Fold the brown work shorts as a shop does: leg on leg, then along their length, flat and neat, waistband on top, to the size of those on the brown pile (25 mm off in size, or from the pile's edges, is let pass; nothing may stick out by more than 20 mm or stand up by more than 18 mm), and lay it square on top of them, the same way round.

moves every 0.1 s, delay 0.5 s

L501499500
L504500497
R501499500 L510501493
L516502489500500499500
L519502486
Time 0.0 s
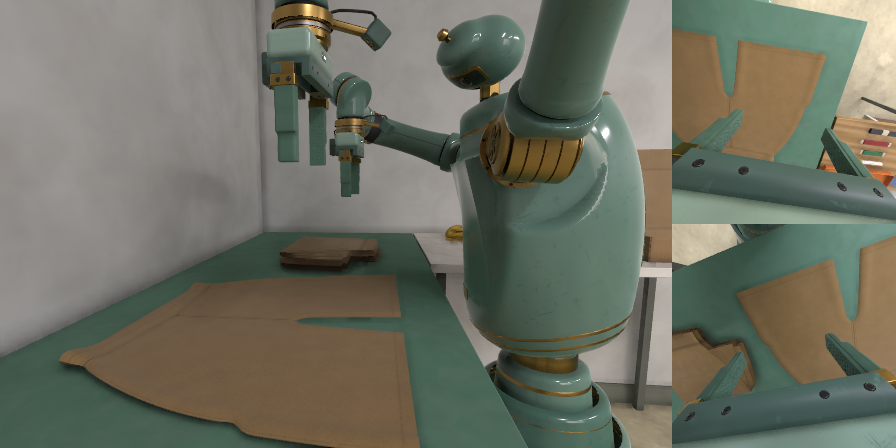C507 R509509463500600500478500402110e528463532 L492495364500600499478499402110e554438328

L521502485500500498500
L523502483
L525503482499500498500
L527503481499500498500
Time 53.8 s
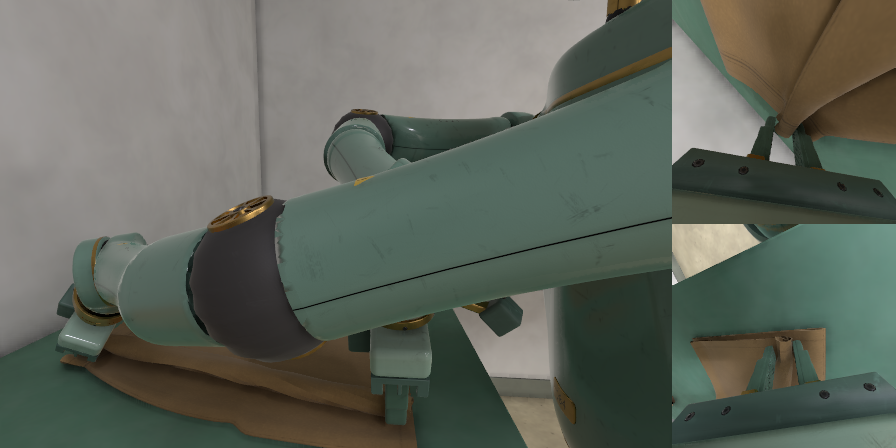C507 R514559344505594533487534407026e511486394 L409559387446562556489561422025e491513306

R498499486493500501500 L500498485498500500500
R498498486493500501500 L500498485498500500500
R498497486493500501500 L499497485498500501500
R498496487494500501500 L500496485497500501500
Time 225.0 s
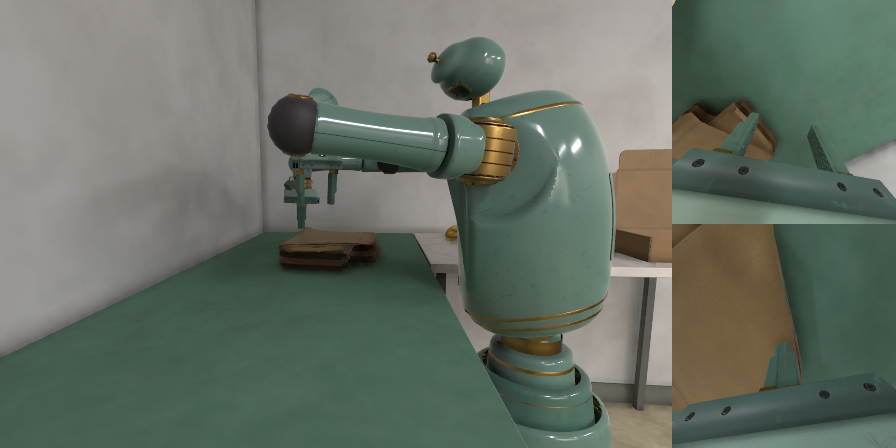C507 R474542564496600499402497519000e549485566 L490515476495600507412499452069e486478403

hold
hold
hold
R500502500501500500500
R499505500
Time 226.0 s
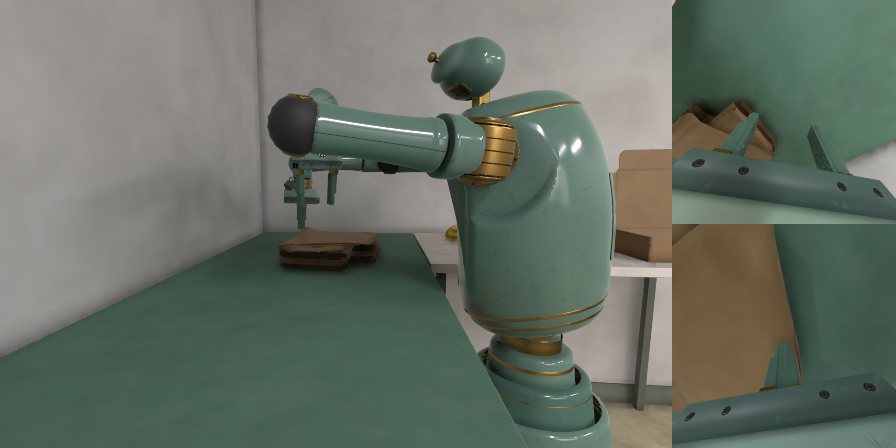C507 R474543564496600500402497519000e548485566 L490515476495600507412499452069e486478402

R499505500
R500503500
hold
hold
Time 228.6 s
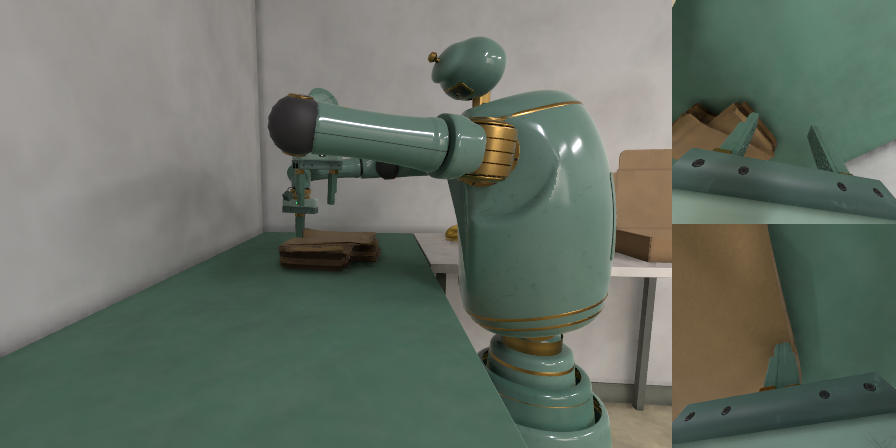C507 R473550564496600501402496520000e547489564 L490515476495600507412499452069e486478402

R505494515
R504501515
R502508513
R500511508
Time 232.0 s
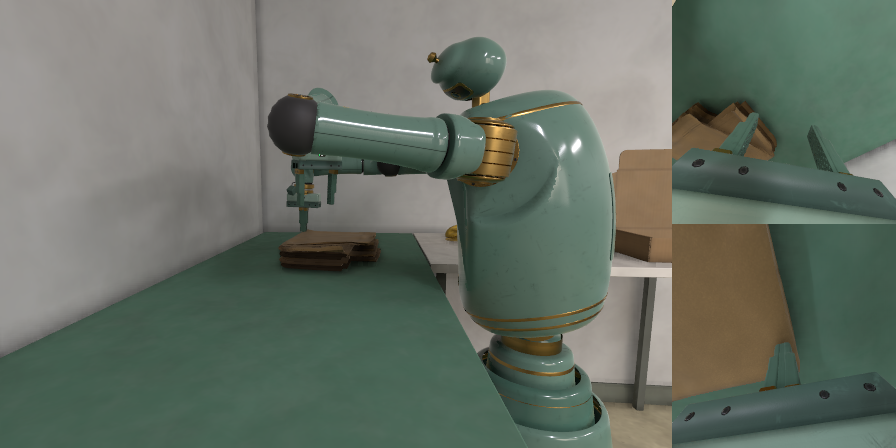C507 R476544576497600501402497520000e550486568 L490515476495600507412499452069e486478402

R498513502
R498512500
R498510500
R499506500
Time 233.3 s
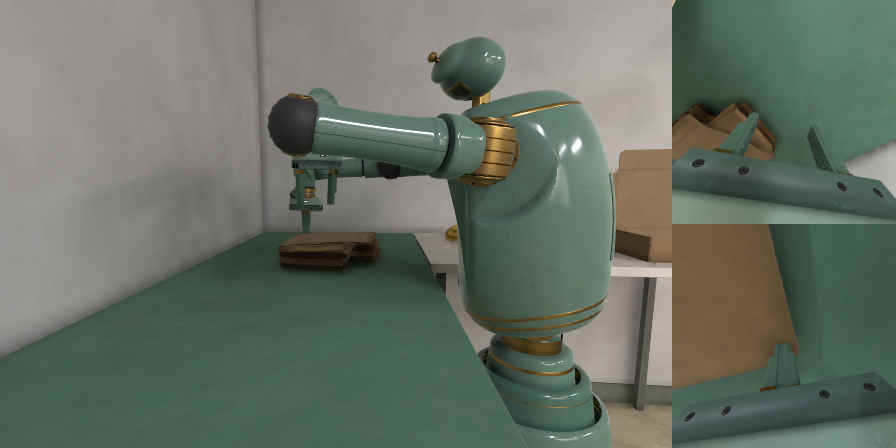C507 R477550583497600501402497520000e549489567 L490515476495600507412499452069e486478402

R500505500499500500500
hold
hold
hold
hold
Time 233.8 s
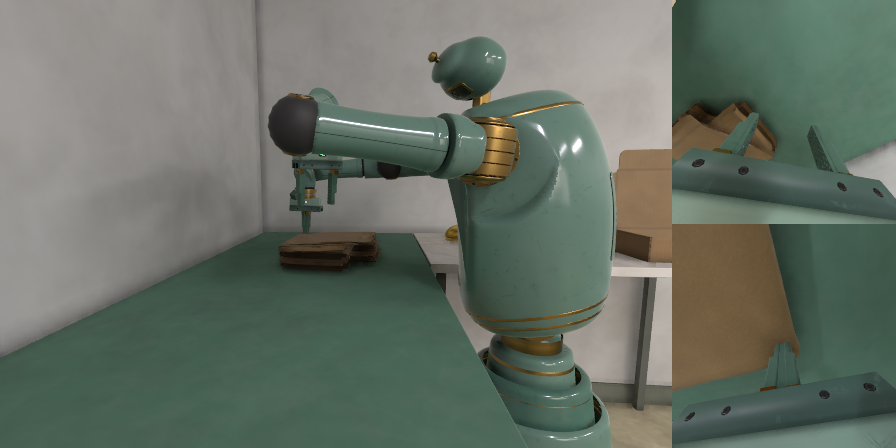C507 R477550583497600501402497520000e549490567 L490515476495600507412499452069e486478402

R500498500500500500514
R500490500500500500515
R501484500
R502479500501500500513
R505476500
R509476500500500500515
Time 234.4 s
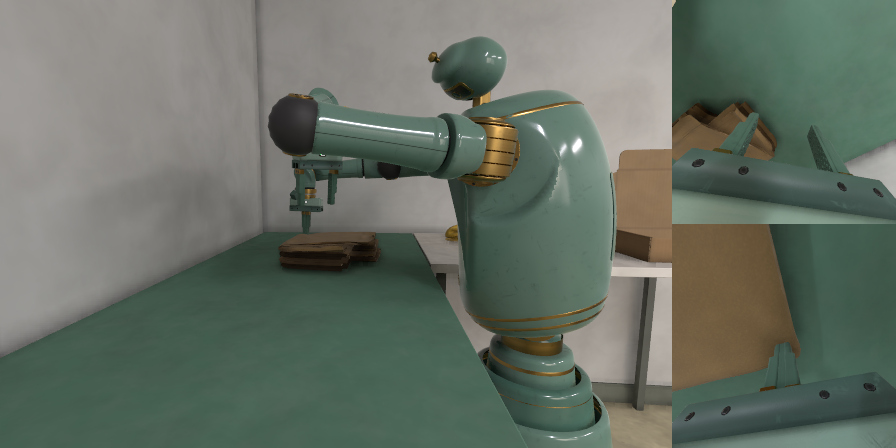C507 R477550583497600500402497520000e549490567 L490515476495600507412499452069e486478402

R514475502
R519475502500500500516
R523475502
R524475502499500500508
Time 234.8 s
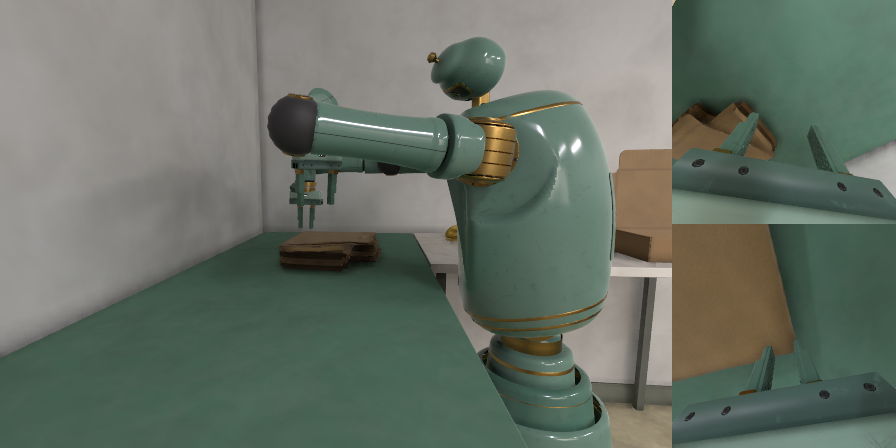C507 R478542583497600501402497520028e551485569 L490515476495600507412499452069e486478402

R524475502
R524476502498500499508
R524477501497500498500
R523479501496500499506
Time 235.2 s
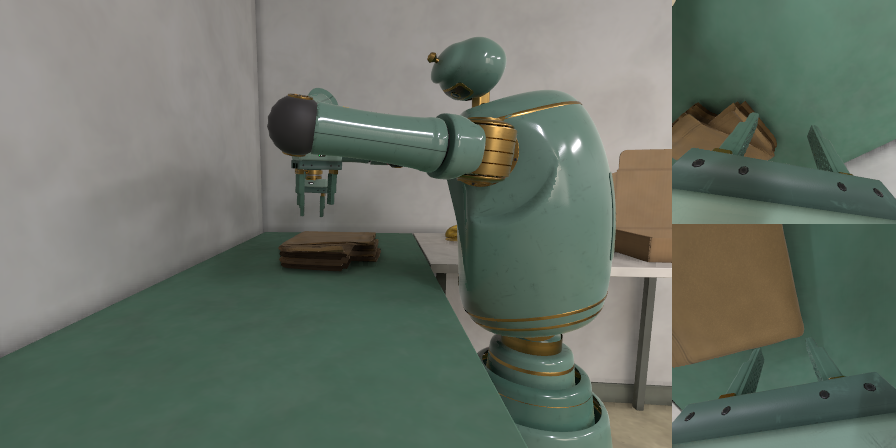C507 R485531584496600501402496520059e559478578 L490515476495600507412499452069e486478402

R523480501496500499500
R522482501497500499505
R521484501497500499500
R519486501498500499504
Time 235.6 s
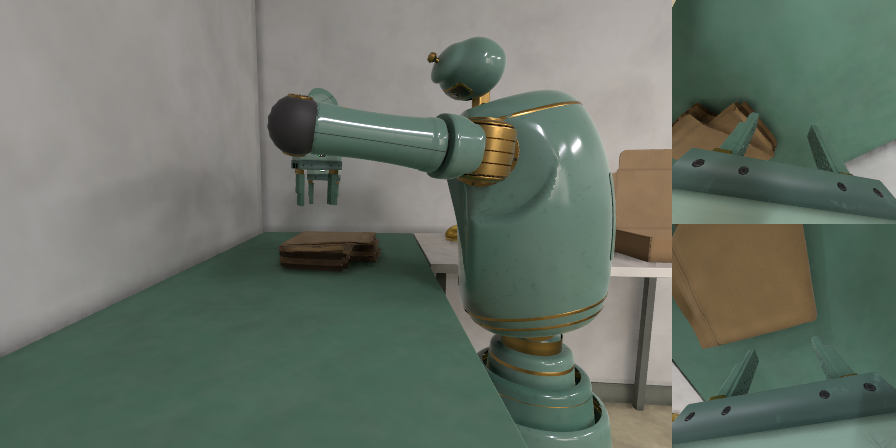C507 R495521584497600499402497520075e569472585 L490515476495600507412499452069e486478402

R517488501498500499500
R514490501498500499500
R508495500
R503498500
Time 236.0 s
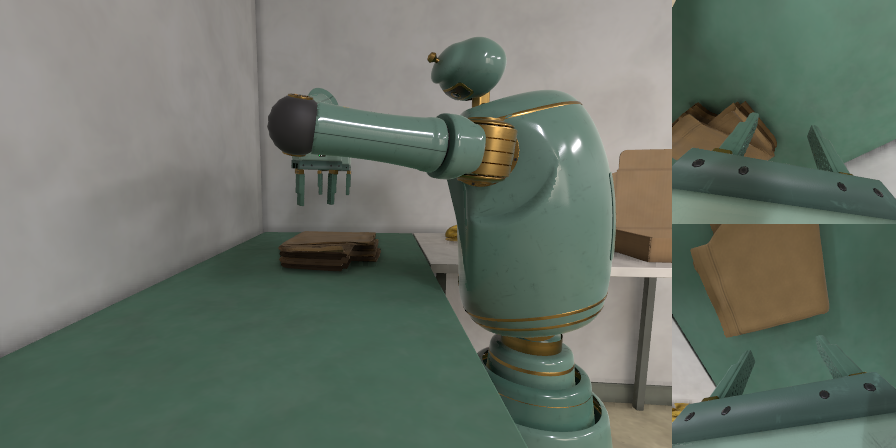C507 R504513585497600494402498520086e577468590 L490515476495600507412499452069e486478402

hold
hold
L502502504500504500500
L502506509500507499500
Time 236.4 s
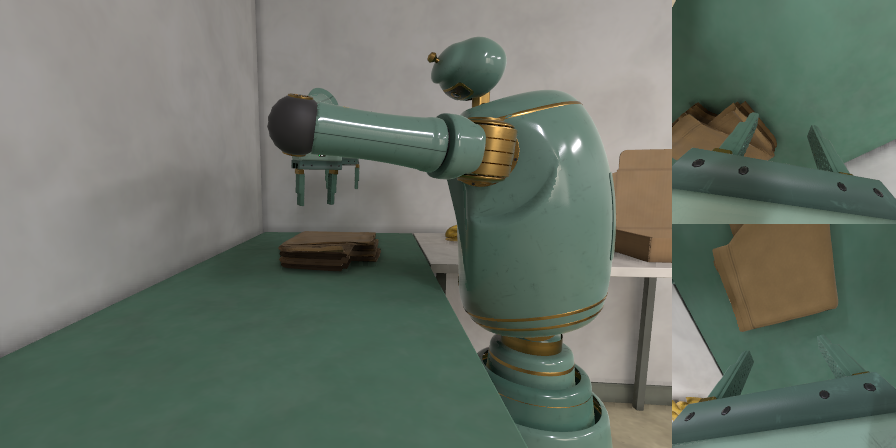C507 R510510585498600492402500520090e582467592 L490515476495600507412499452069e486478402

R500500500 L503509513499509499500
L503510515499510500503
L503512517500511500500
L504514519500512500497
L504516521500513500500
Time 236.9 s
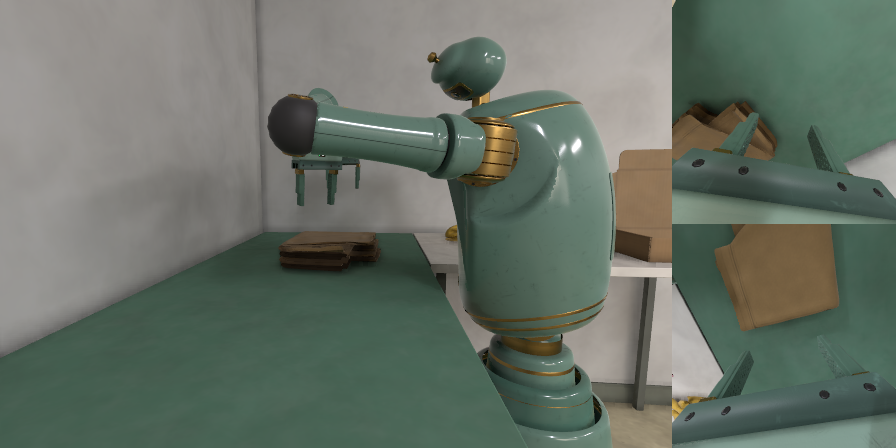C507 R510509585498600492402500520090e582467592 L491516477496600507411499455069e486480404

L504518522500514500500
L504519523500514500500
L504519525500515500496e503523525
L505519528500515500500e505524528
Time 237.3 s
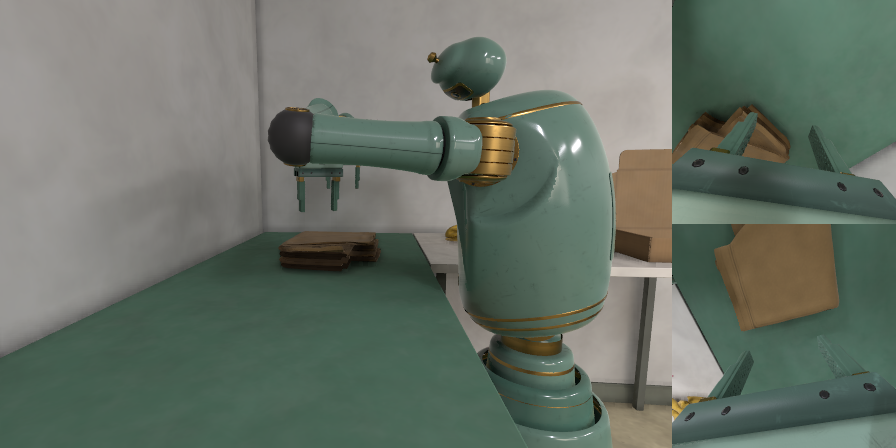C507 R510510585498600492402500520090e582467592 L492521484498600506405500470071e485484412

L505519529500514500500
L504520528500513500500
L503520525500512500500
L502520516500510501500
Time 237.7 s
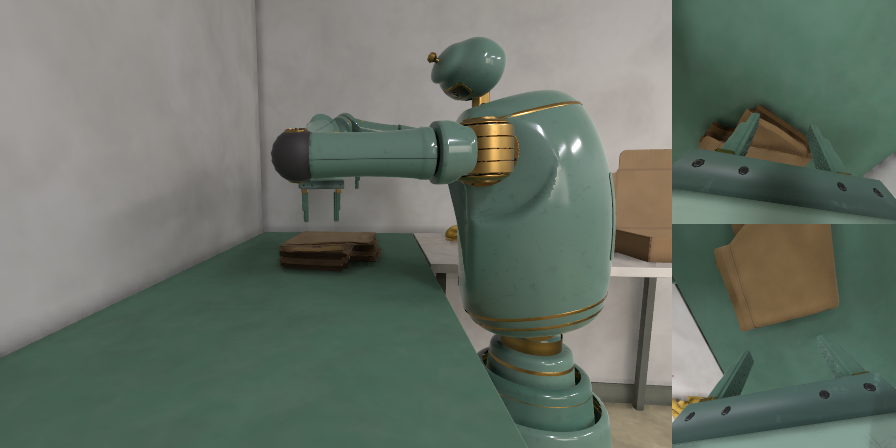C507 R510510585498600492402500520090e582467592 L493529494499600506400500490062e486493423

L502521507500508501503
L501521500
L500518497
L500510497
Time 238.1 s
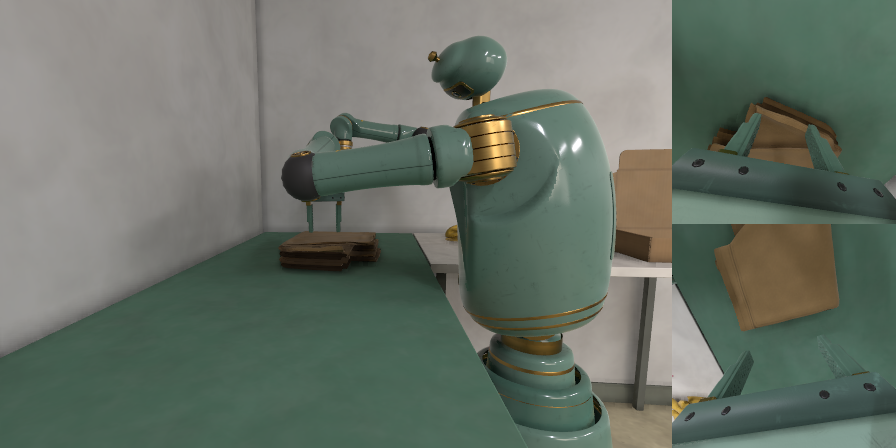C507 R510510585498600492402500520090e582467592 L495538506502600505401501511062e489501434

L500503499500500500503
L500500500500501500495
hold
hold
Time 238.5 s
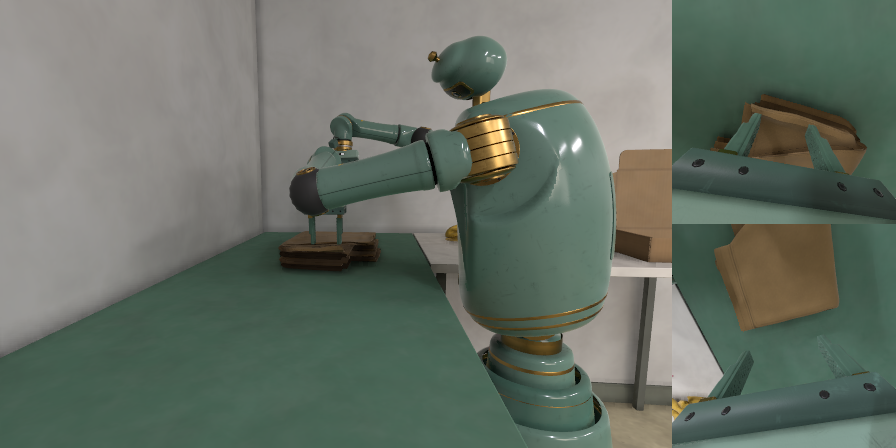C507 R510510585498600492402500520090e582467592 L496547509501600504402501520062e491508436

hold
hold
L500500499
L500502499
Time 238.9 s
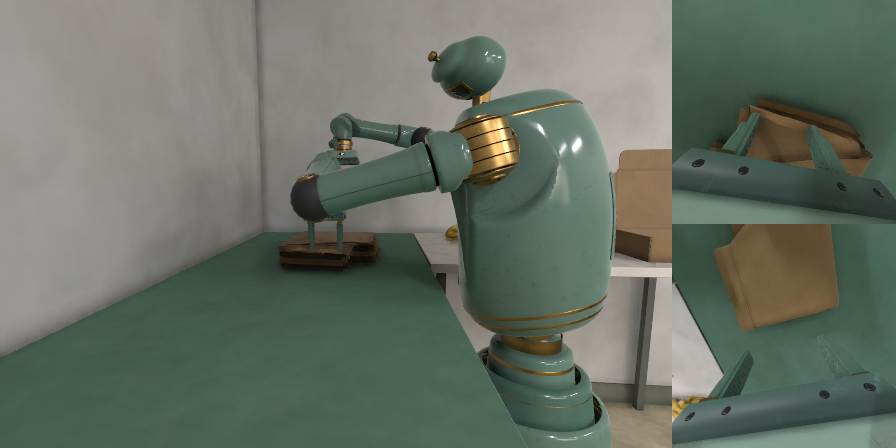C507 R510510585498600492402500520090e582467592 L496549509501600504402501521063e491509435

L501504500500500500504
L501505500
L501505500500499500496
L500505499
L500506499500500500500
hold
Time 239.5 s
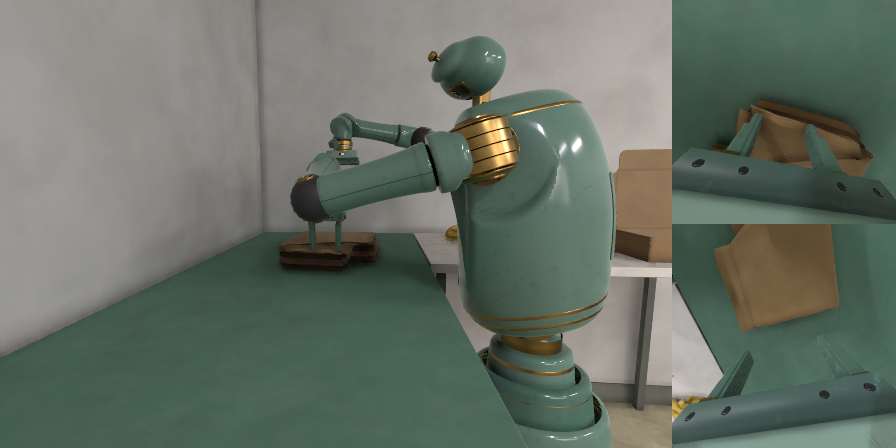C507 R510510585498600492402500520090e582467592 L495550508501600504402500521059e491509435

hold
L500505499
L500505499499500500503
hold
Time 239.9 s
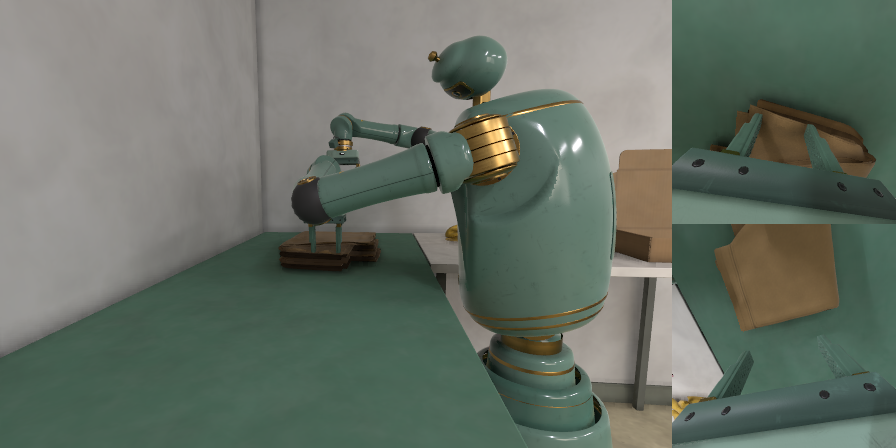C507 R510510585498600492402500520090e582466592 L496551509501600505402500520059e491510435

L500505499500500500497
hold
hold
hold
hold
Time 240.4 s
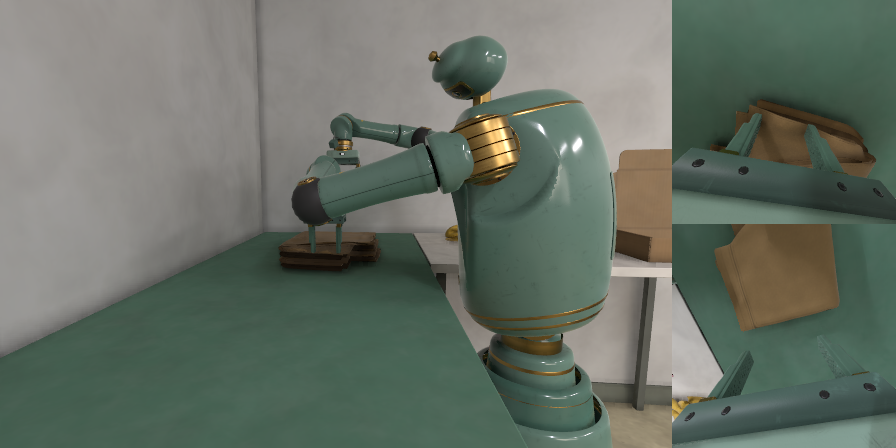C507 R510510585498600492402500520090e582467592 L496551509502600505402501520062e491510435

L500498499499500501500
L500491499499500501503
L500484500
L501478499499500500505
L501475497
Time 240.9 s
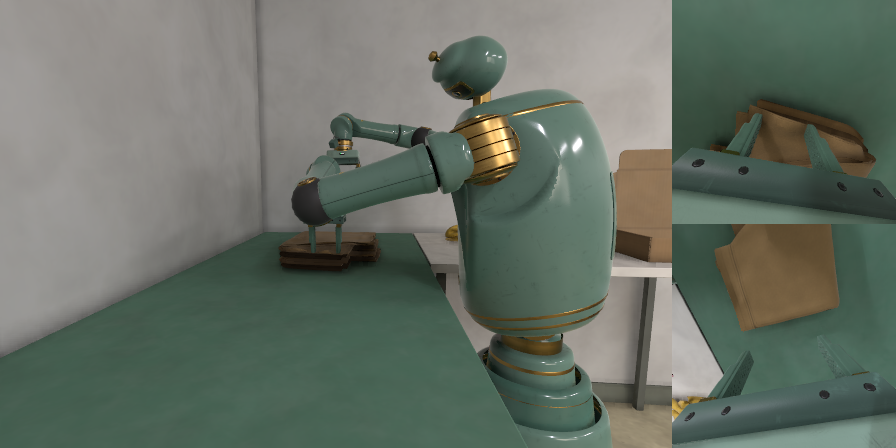C507 R510510585498600492402500520090e582467592 L496551509502600506402501520059e491510435

L500474495500500500506
L500473491
L501472487500500500507
L501472484e495481488
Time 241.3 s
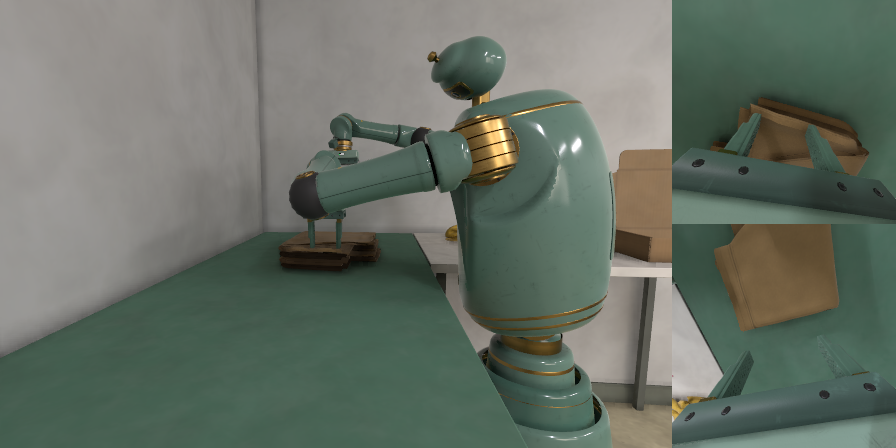C507 R510510585498600492402500520090e582467592 L495545508501600504402500520067e490505435

L501473483500500500503
L502474484
L503473485
L504474485
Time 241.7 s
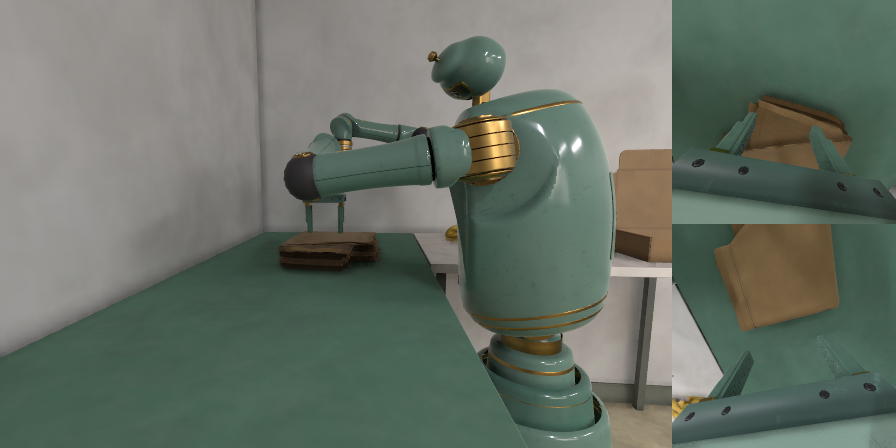C507 R510510585498600492402500520090e582467592 L495534505501600505402500520080e488496432

L505476486499500500505
L505480487
L505482488
L504484489
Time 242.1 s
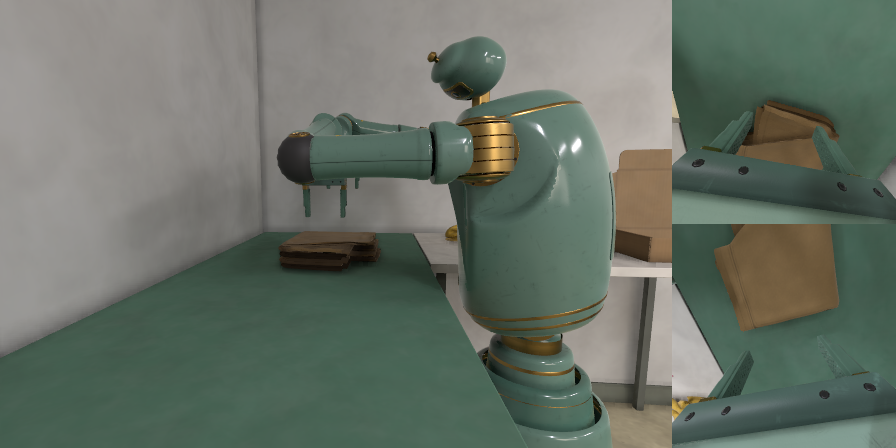C507 R510510585498600492402500520090e582467592 L496522498500600505402499520083e486487426

L504486491
L503492495
L501498498500500499504
hold
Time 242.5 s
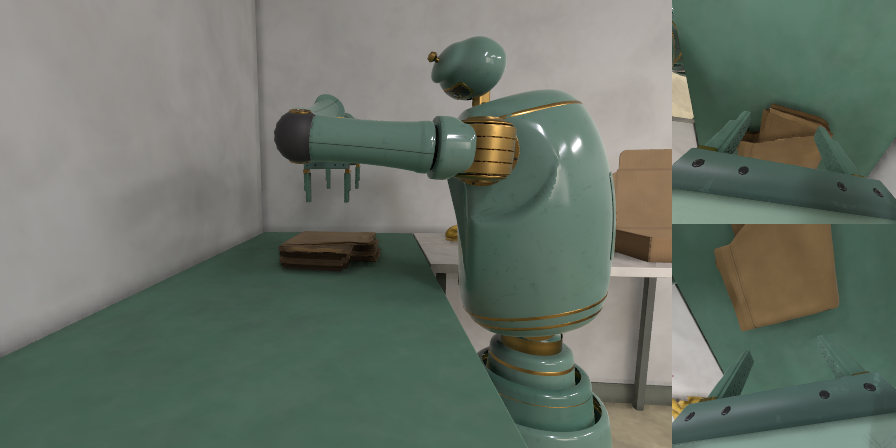C507 R510510585498600492402500520090e582467592 L498513492500600504402499520088e486479422

L500499500500499500497
L501499500
hold
hold
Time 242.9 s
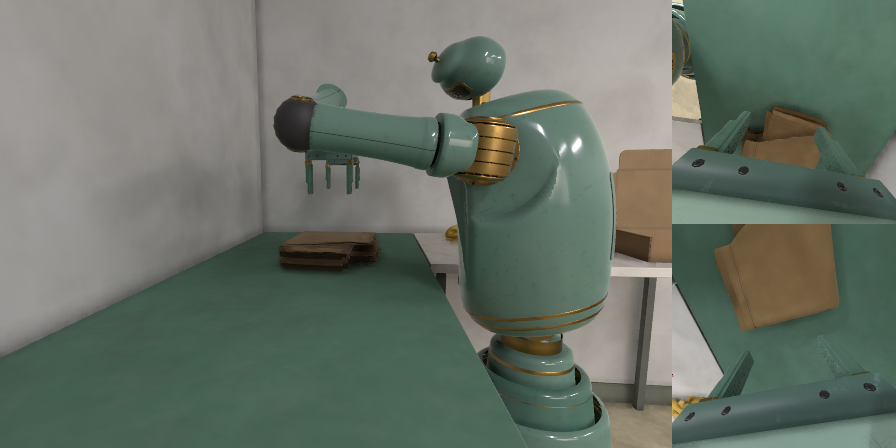C507 R510510585498600492402500520090e582467592 L498510490500600504402500520093e486476419

hold
hold
hold
hold
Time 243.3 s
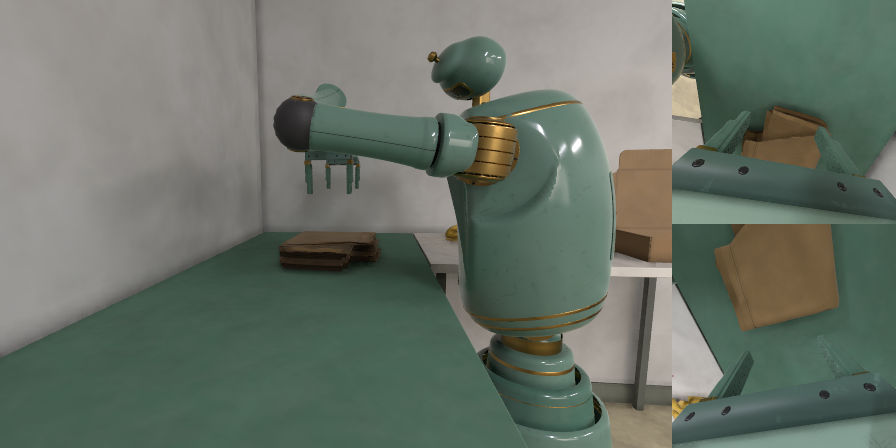C507 R510510585498600492402500520090e582467592 L498510490500600504402500520090e486475419

hold
hold
hold
hold
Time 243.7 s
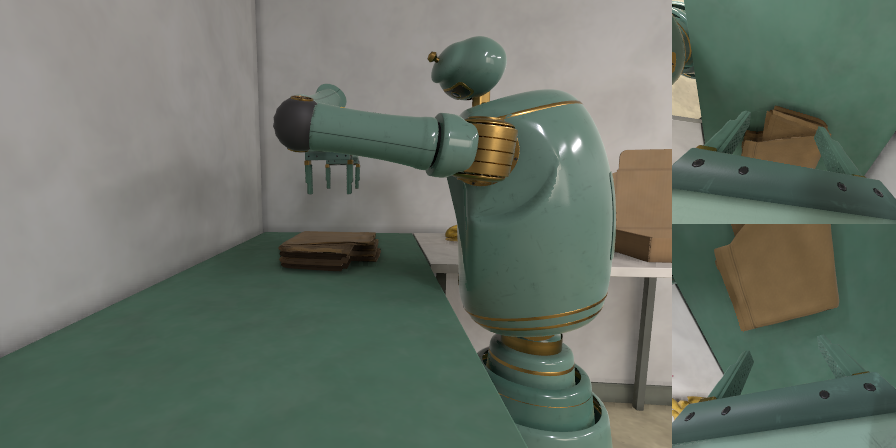C507 R510510585498600492402500520090e582467592 L498510490500600504402500520090e486475419

hold
hold
hold
hold
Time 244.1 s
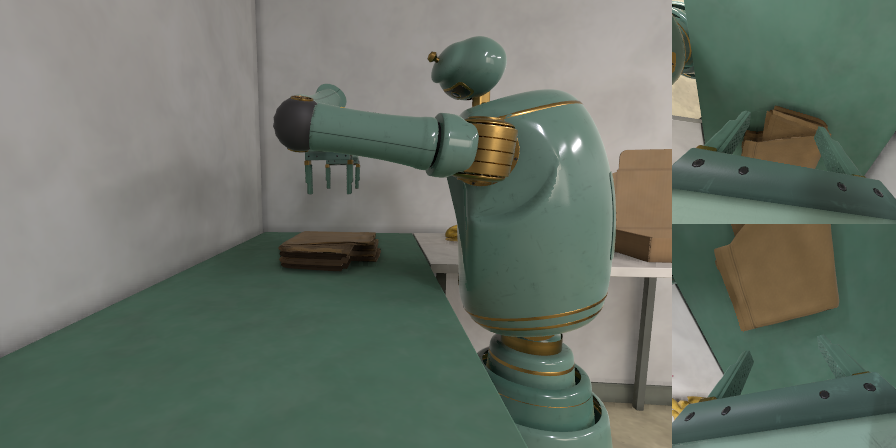C507 R510510585498600492402500520090e582467592 L498510490500600504402500520090e486475419

done
